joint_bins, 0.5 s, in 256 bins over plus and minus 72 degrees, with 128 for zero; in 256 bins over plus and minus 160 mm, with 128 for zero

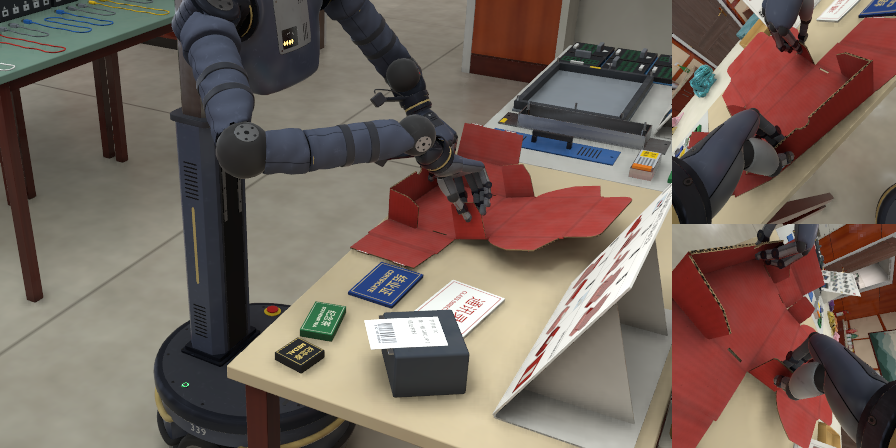R joints 54 40 -68 96 70 -46 -49, 573 -87 865, 45 0 -89, 2 100 1, 0, tips 16 38 124, 22 50 126, 3 51 124, -13 48 122, -28 49 109. L joints 23 34 -53 129 12 -86 49, 416 86 843, 1 0 -100, -97 25 -1, 0, tips 15 -38 124, 21 -51 125, 4 -49 123, -12 -47 122, -28 -49 110. Torso joints 700. Base. Camera 1098 -1535 1624, -44 77 -46, 87 50 1

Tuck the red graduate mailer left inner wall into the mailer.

108 135 131 151 70 142 150 0 128 128 128 128 127 127 128 128 128 128 127 127 128 128 128 128 128 128 128 128 128 128 1 128 128 128 128 128 128 128 128 128 128 128 128 128 128 128 128 128 128 128
